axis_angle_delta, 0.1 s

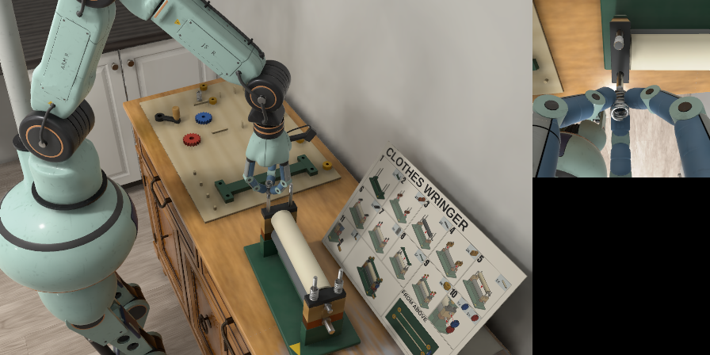R 359 -269 230, 2 0 -100, -59 -80 -2, 10, tips 0 -14 145, 10 6 145, -12 6 145. Base. Camera -50 -1070 1061, 33 67 -67, 90 -44 1

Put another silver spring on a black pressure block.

position: 0.0 0.0 -0.5; rotation: -0.48 -0.87 -0.06 0.1; gripper: 0.0; thumb: 0.0 0.8 -0.4; index: -0.9 -0.6 -0.6; middle: 1.0 -0.8 -0.6
base: 0.0 0.0 0.0
